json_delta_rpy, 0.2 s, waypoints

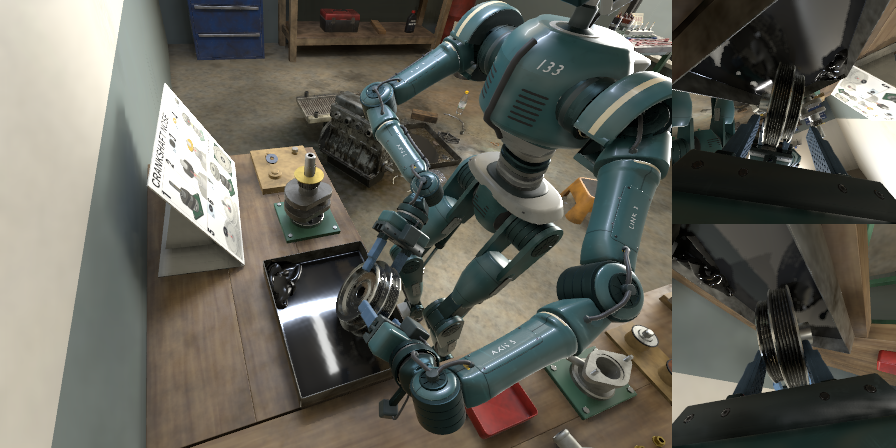R 468 191 115, 67 49 -56, -75 39 -54, 47. L 516 298 133, -11 -86 -50, 74 -40 53, 66. Base. Camera 762 573 699, -31 -65 -70, -94 33 11

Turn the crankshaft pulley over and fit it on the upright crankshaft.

{"right": {"position": {"x": 1.6, "y": -0.9, "z": -0.1}, "rotation": {"roll": 0.4, "pitch": 0.4, "yaw": -0.4}, "grip": 0.34}, "left": {"position": {"x": -3.9, "y": -20.0, "z": -12.1}, "rotation": {"roll": -0.6, "pitch": -0.4, "yaw": 0.4}}, "base": {"forward": -0.1, "left": 0.0, "turn_left": 0.0}}
